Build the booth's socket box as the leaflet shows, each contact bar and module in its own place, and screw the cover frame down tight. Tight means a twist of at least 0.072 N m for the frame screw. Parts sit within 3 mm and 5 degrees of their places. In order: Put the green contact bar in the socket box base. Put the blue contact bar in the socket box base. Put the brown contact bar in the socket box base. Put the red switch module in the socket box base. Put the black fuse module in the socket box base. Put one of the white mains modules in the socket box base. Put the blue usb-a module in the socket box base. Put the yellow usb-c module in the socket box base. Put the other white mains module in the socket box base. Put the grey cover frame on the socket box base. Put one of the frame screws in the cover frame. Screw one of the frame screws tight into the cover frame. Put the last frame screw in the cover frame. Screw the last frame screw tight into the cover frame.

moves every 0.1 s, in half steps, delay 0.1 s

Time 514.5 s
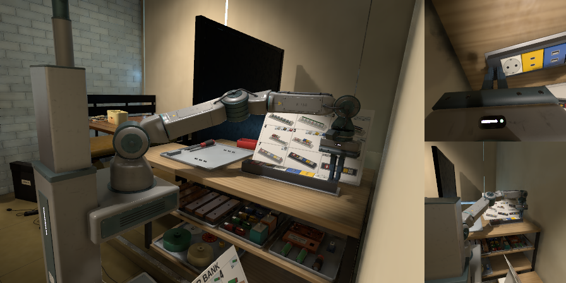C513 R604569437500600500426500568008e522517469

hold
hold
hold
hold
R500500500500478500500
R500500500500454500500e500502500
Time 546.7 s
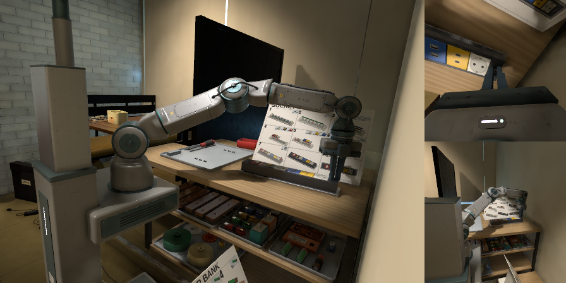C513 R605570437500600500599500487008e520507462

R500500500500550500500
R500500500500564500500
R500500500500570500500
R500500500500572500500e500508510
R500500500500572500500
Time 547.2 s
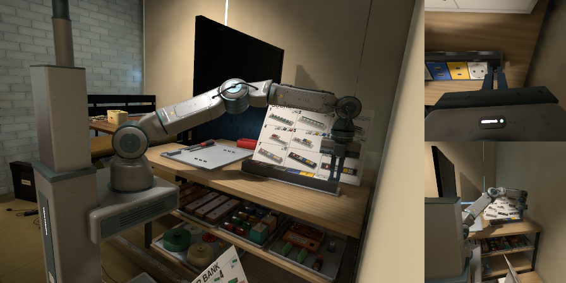C513 R605570437500600500585500447008e520508463

R500500500500572500500
R500500500500572500500
R498500501500572500500
R498500501500572500500e503510510
R498500501500572500500
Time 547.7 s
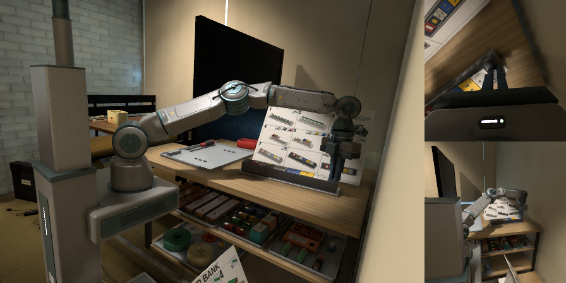C513 R604570437500600500537500407008e521510465

R500500500500572500500
R500500500500570500500
R500500500500570500500
R498500501500572500500
R498500501500572500500
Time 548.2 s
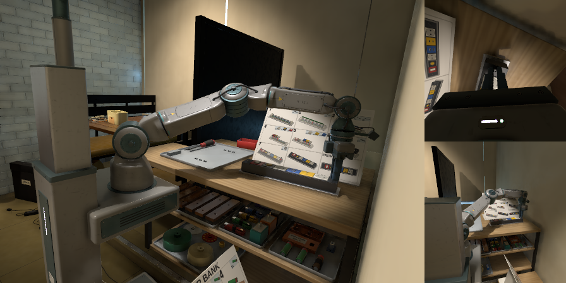C513 R604570437500600500476500403008e521512466

R501498502500572500500e505512506
R501498502501572502500
R501500502500570500500
R500500500502554499500
R500500500502536499500
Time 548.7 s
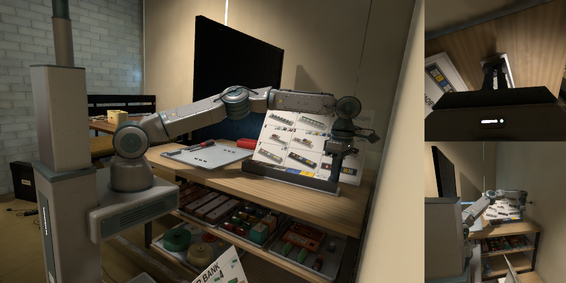C513 R604570437499600500424499435008e522514467

R500500500500526500500
R500500500500524500500
R500500500500522500500
R500500500500526500500
R500500500500542500500
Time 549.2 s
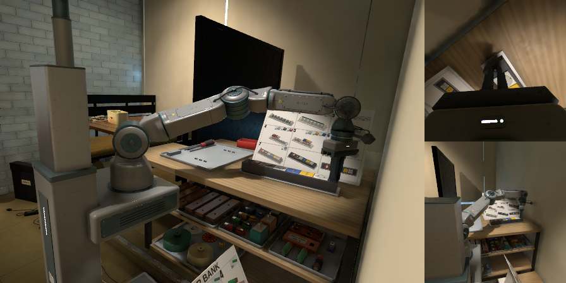C513 R604570437500600500410500457008e522514468

R500500500500560500500e502510506
R500498500500568500500
R500498500500572500500
R500498500500572500500
R500500500500572500500
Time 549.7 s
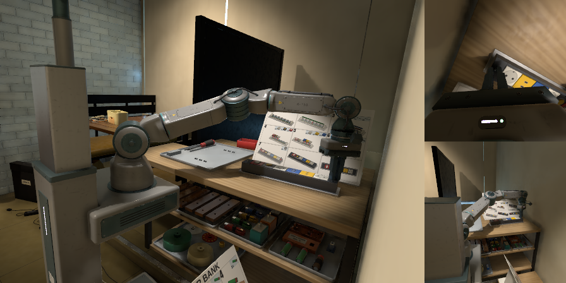C513 R604570437500600500400500498008e522515468

R500500500500572500500
R500500500500570500500e502510506
R500500500500558500500
R500500500500542500500
R500500500500524500500
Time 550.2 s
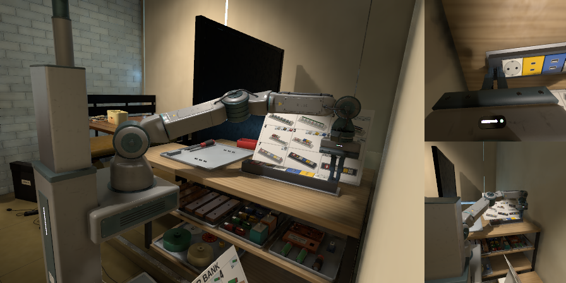C513 R604570437500600501420500560008e523517469

hold
hold
hold
R500500500500500500514
R500500500500500500507
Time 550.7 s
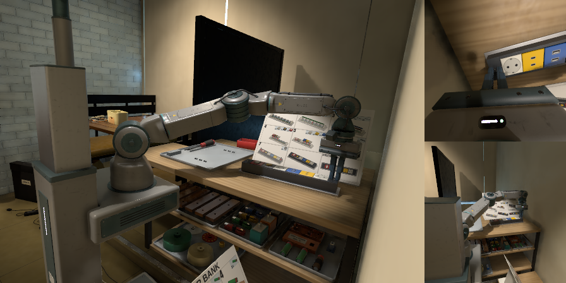C513 R604570437500600501426500568008e523517469

hold
hold
R500500500500488500500
R500500500500468500500
R500498500499442498500
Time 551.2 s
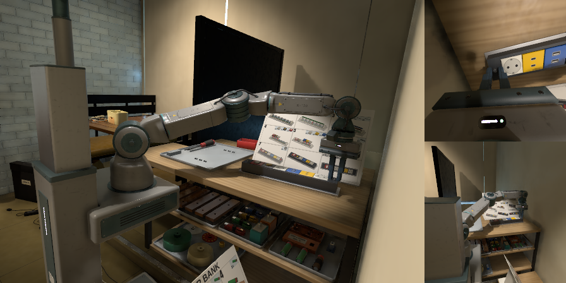C513 R604570437500600501423500564015e523517469

R500498500499416498500
R498500501500398500500e499496498
R499500498500392500500
R499500498500392500500
R500498500500392500500
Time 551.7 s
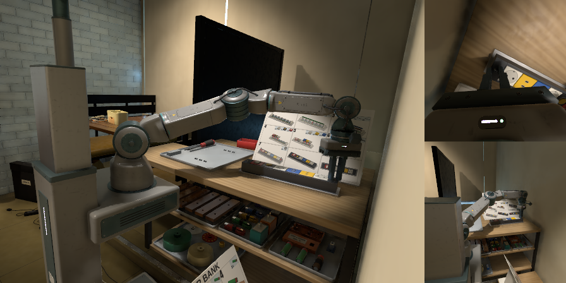C513 R604570437500600500400500491015e522516469

R500500500500392500500
R500500500500392500500e498494497
R497500500500392500500
R500500500500392500500
R500500500500392500500
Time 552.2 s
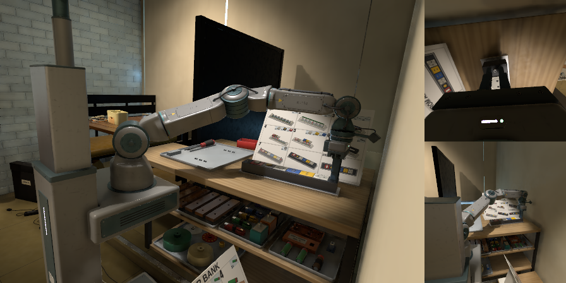C513 R604570437500600500448500415015e522513467

R502500499500392500500
R501500502499392498500e498494497
R500498500499392498500
R498500501500392500500
R497500500500392500500
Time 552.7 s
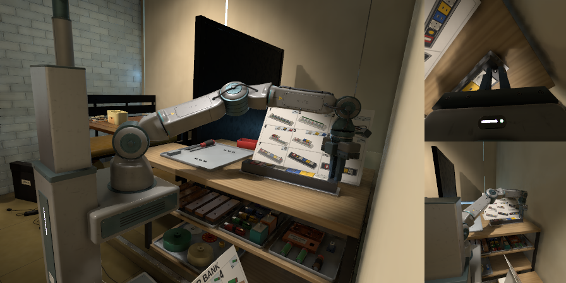C513 R604570437500600500538500408015e521511465

R499500498500392500500
R500500500500390500500e498494494
R500500500500402500500
R500500500500422500500
R498498501499450498500
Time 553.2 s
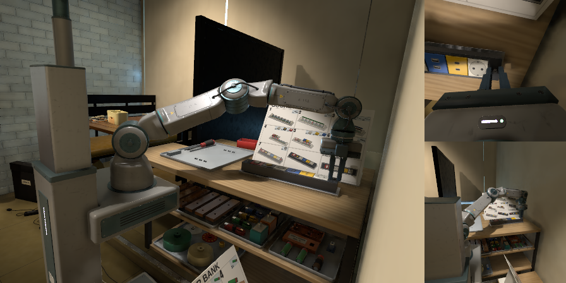C513 R605570437500600501596500472015e520508463

hold
R501500502500494500500
hold
hold
R498498501
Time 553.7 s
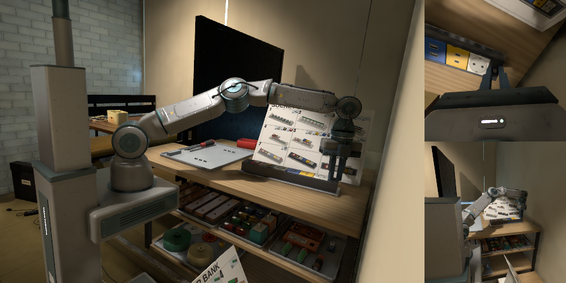C513 R605570437500600500599500487015e520507462

R498492501e500494503
R500478500e500480503
R500462500e500464500
R500448500e499454498
R500446500e499452498
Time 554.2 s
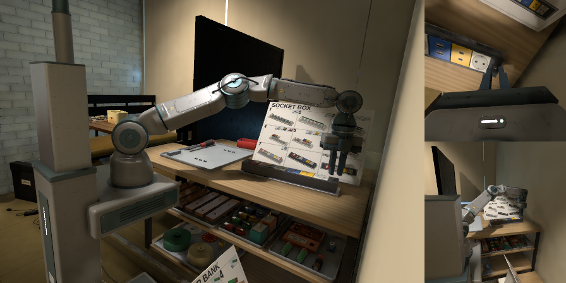C513 R604565437500600500599500487015e520504462

R500448500e499452498
R500450500e499454498
R500454500e500456500
R500456500e500456500
R500458500e501456502
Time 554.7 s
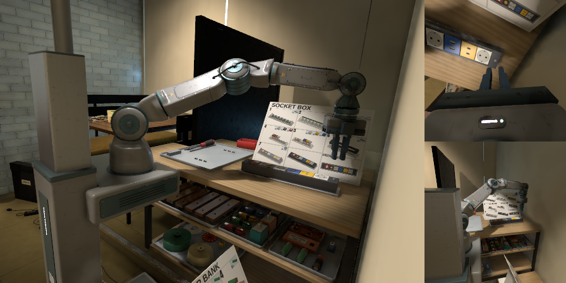C513 R605552437500600500599500487015e520492462

R500456500e500454500
R500458500e501454502
R500470500e500460503
R500486500
hold
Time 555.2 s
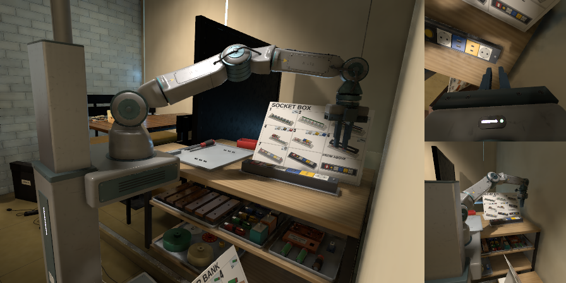C513 R605543437500600500599500487015e520481462

hold
hold
hold
hold
R486498511498502501500
R470498523498504501500
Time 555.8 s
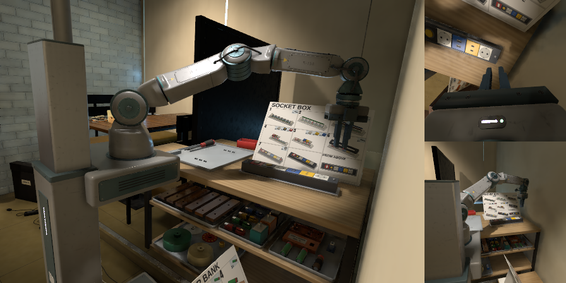C513 R605543437500600500599500487015e520480462

R450496540497506500500
R437498549496510501500
R426500558494512502500
R418500561494512502500e437450577
R413498564494512502500
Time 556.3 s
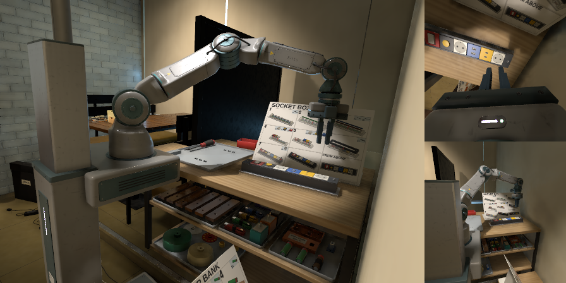C513 R592543447499600498598500481015e510469476

R412498566494512502525
R413498567492512503500
R415498566494512505500e427468556
R415498566495512504500e427472552
R413498564495512504500e423472547
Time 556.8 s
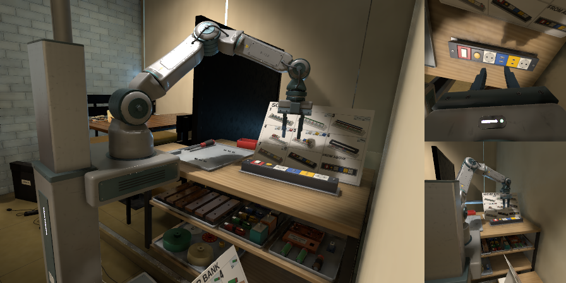C513 R571542463498600492596500470040e492457493

R412496566494512502500e420472540
R412496566494512502500e420474537
R412498566494512502500e419478532
R415496563494512505500e424482529
R419500565494512505500e429492528
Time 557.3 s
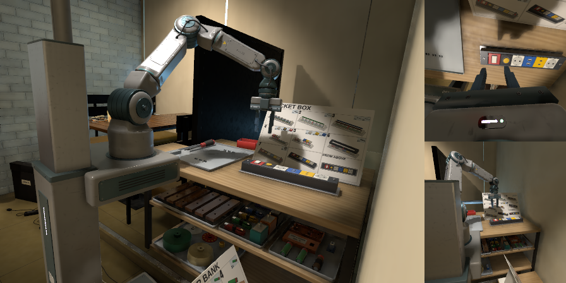C513 R549542480495599488592500461040e472450503

R423504570494512505500e433498530
R425506573491510504500e436506535
R430506577488510507500
R434508582486510508500
R439510585486508511500
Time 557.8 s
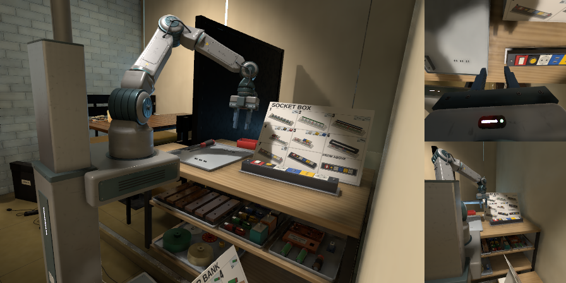C513 R530542498490598482588500452040e455450511

R444510589484508512500e467540547
R448510591482506513500e475548551
R449512593482506513500e480550547
R450512590482506513500e488548541
R450514590482508513500e493552540
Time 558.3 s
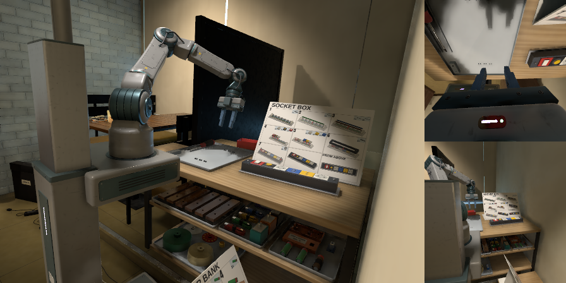C513 R516545520480593469584500446040e447460522

R450514590482508513500e496554538
R449514593484506512500e501554534
R451512591484506512500e507556532
R456514588484506512500e515560531
R460520584484506512500
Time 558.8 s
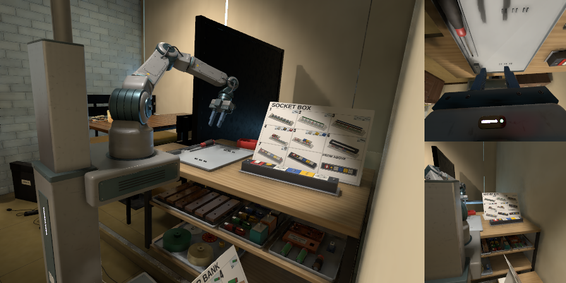C513 R505548541470585458581500442040e446473532

R470532580484506512500e547564523
R480544574486506511500e565562514
R494554562487504510500e572568509
R501556549490502510500e570572503
R503552535493502508500e558566501
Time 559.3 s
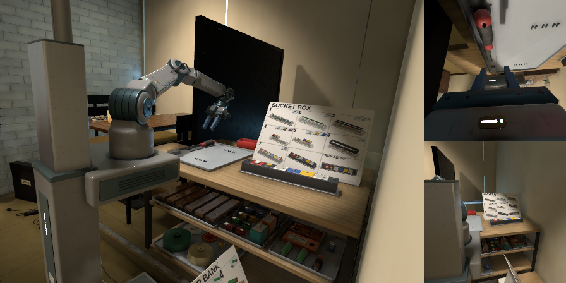C513 R497557563459574447579499438040e458490537

R507542522496502505500e544552499
R506524511
hold
hold
hold
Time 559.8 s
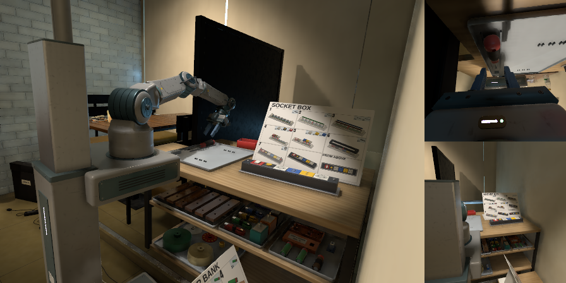C513 R497565568456570444578500438040e467501537

R500502500500500500497
R500506500
R500510500
R500512500
R500514500
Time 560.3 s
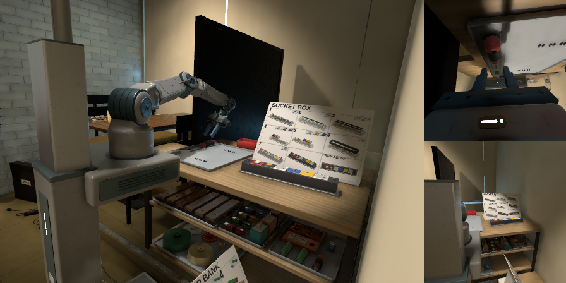C513 R497566568456570444578500438037e467501537

R500514500
R500514500
R500512500
R500512500
R501514502
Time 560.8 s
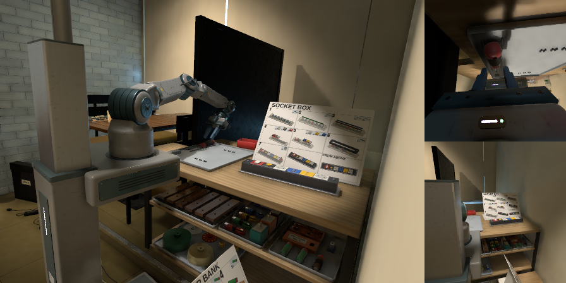C513 R497569568456570444578500438037e467503537

R501514502
R500514500
R500512500
R500512500
R501512502
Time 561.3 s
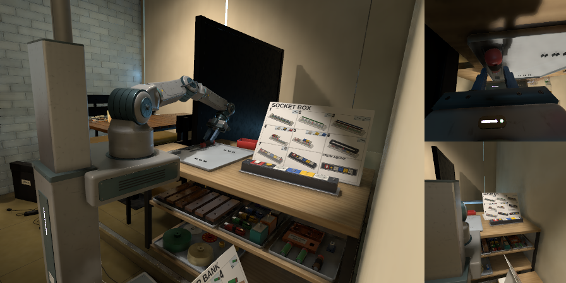C513 R497573568456570444578500438037e468506538

R500512500
R500512500
R500512500
R500512500
R500512500
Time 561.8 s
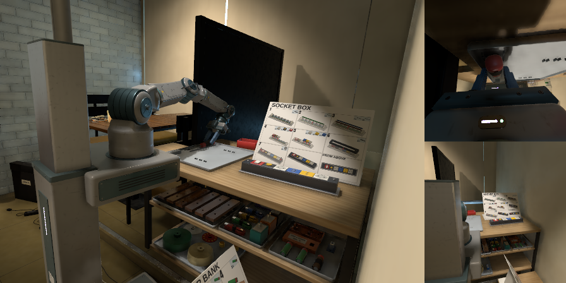C513 R497576569456570444578500438037e469508538

hold
hold
R500500500
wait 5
R500498500
R500498500500500500463
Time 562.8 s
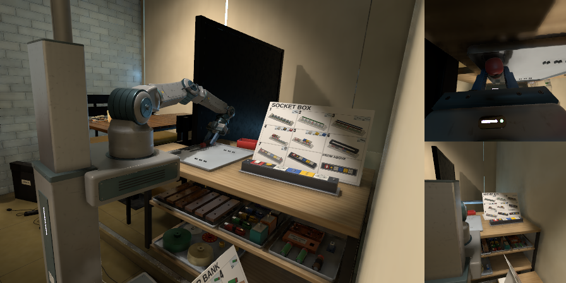C513 R497577569456570444578500438037e469509538

hold
hold
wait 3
R499492498
R499484498
R500472497
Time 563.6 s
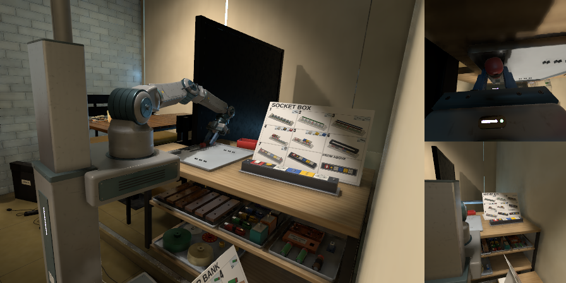C513 R497577569456570444578500438033e469508538

R504466495
R504460489502500499500
R502460483
R500460480503498498500
R499462478503498498500
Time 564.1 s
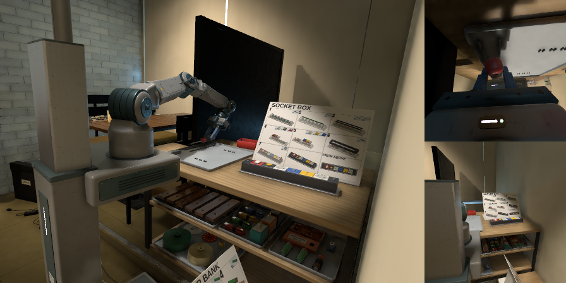C513 R498569567456571445578500437033e466500537

R499464478503500498500
R500470477503500498500
R503476480
R501482484500500497500
R501488492
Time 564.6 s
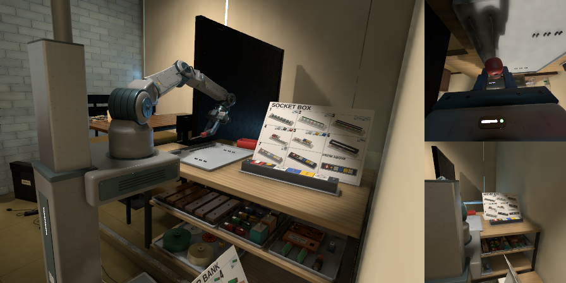C513 R498561561458574447578500438033e462489535

hold
hold
hold
hold
R504496492503502498500
R512490483505506494500
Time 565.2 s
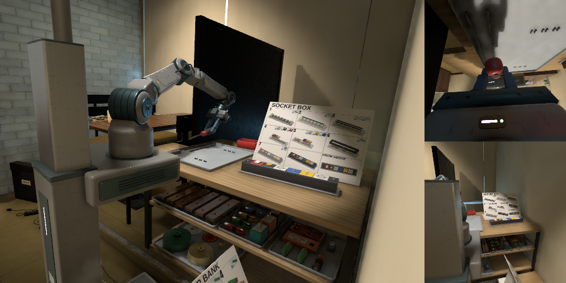C513 R498559560459574447578499438033e461487535

R519482471507512490500e483462488
R524478462506516485500
R528474457510518483500
R533470451510518480500
R535468447512520479500
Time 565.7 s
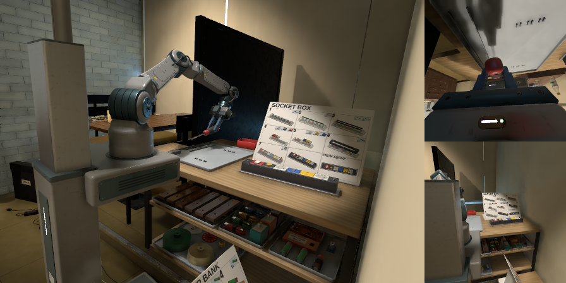C513 R502556554461580454572496431033e458477531

R535470447510520480500
R536468448510520480500
R537468450510520480500
R535468449512522479500e483454468
R535468449512522479500e482458469
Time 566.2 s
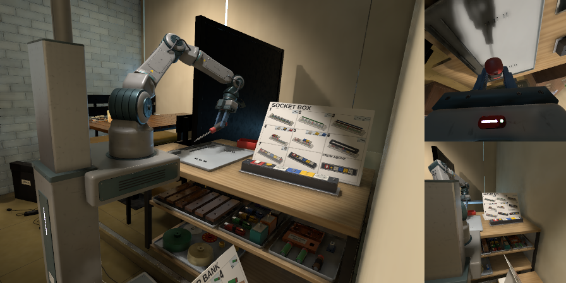C513 R511548540470591471557492418033e454462523

R535468449512520479500
R536466451510520480500
R533468448511520482500
R535470447510520480500
R535468447512520479500
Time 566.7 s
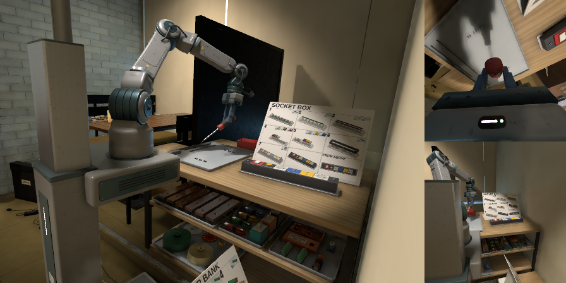C513 R520540527483597484539492408033e450452514

R535466447512520479500e485468464
R535464447511522482500e487470465
R535464447510522480500e488472467
R535468449509520478500
R531474452507520480500
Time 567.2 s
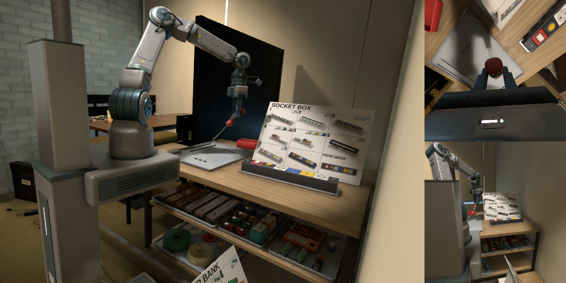C513 R529532514499600496520496402033e447443504

R527480455504520479500
R523484458502520479500
R516488461499520476500
R513494463498520477500
R509498466498520477500
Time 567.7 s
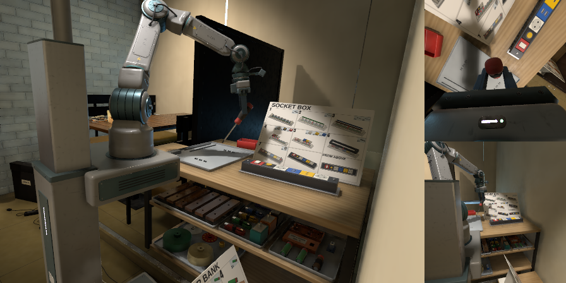C513 R535527502518598498503498400033e442439499

R508498464495520476500
R507496462495522476500
R507496462495522476500e466518528
R510498463496520478500e470522530
R510498463496520478500e471522529
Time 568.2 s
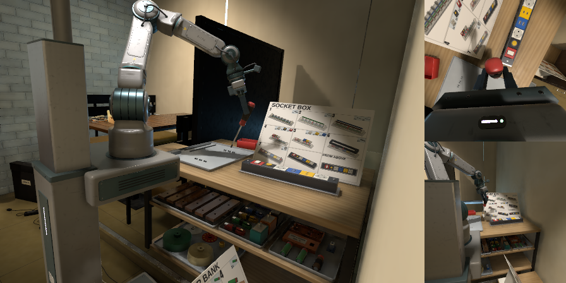C513 R537526493536593490484496401033e433440502

R507496462495520476500
R507496462495522476500
R505498464496520478500
R507498465496520478500
R507498465497518480500
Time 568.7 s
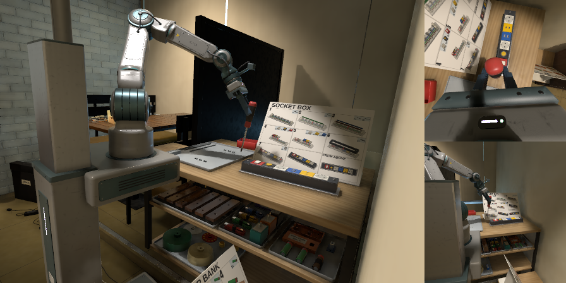C513 R539526484551583479466497406033e427446509

R504502472497516482500
R503510480498510487500
R502516489498506494500
R501512494
hold
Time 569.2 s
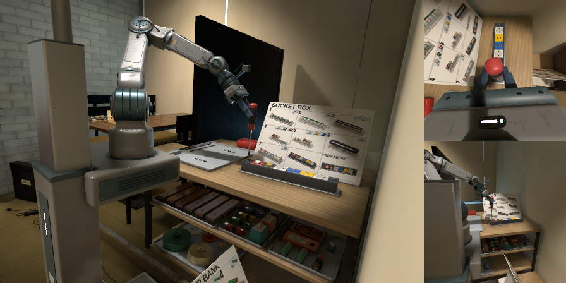C513 R540527478559576471455501411033e425451515

hold
hold
R500502500
R500506500
R500506500
R501506502500500497500
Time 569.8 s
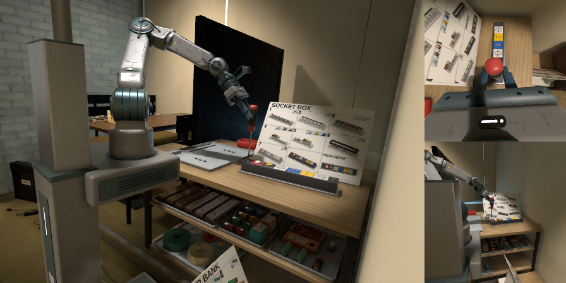C513 R540528478558576471455500411033e426452515

R501506502
R500506503
hold
hold
R500500500
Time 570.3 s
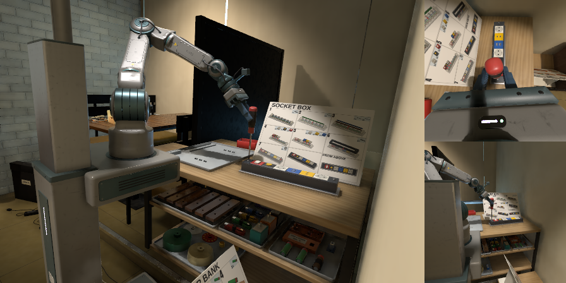C513 R540530478559575471455501411033e426452515

hold
hold
R499500498
hold
R499500498
R499500498
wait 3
R500500500
R500502500
hold
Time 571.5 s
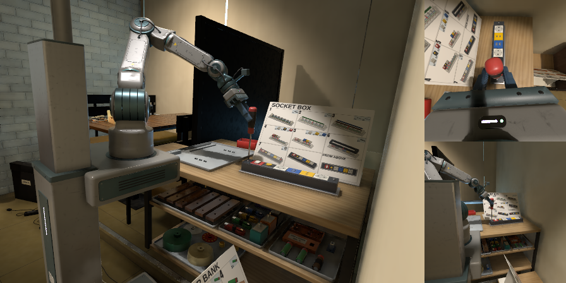C513 R539530478559575471455501411033e426452515

R500502500
R500502500
hold
R500502500
R500502500
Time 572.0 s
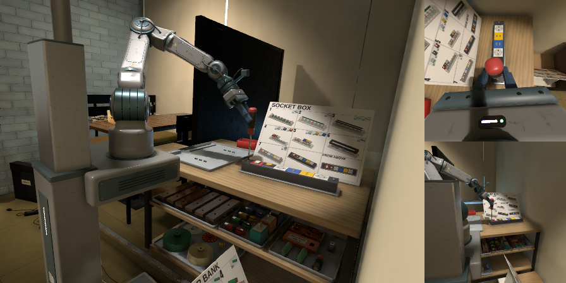C513 R539531478559575471455501411033e427452515

R500502500
R500502500
hold
R498502501
R498504501
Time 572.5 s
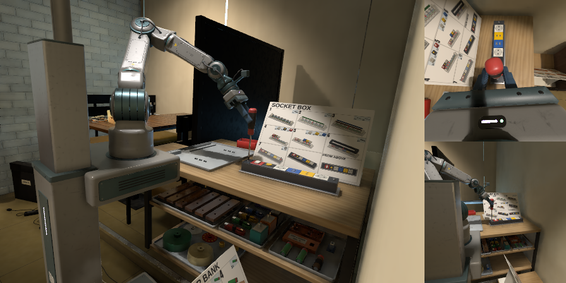C513 R540531478559575471455501411033e427452515

hold
R500502500
R500500500
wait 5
R499500498
R499502498
R499504498
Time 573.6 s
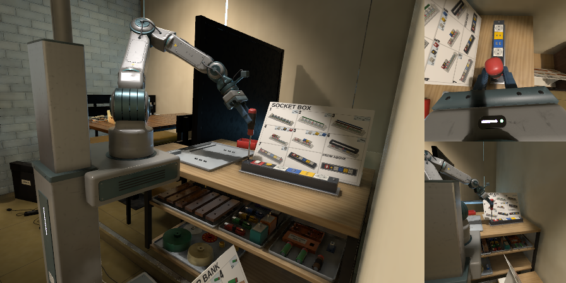C513 R539532478559575471455501411033e427452515

R499506498
hold
hold
R502506499500502503500
R502506499500506503500
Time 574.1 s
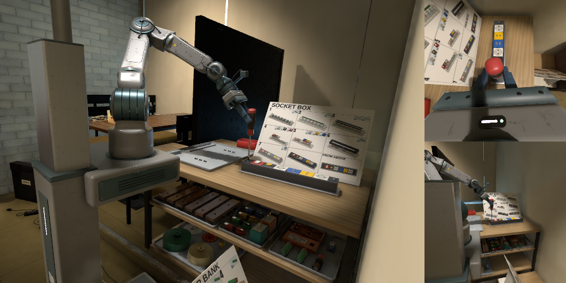C513 R539532478560575471455501411033e426451515

R502504499500508503500
R498506501498510501500
R498506501498510501500
hold
R500504497501504502500
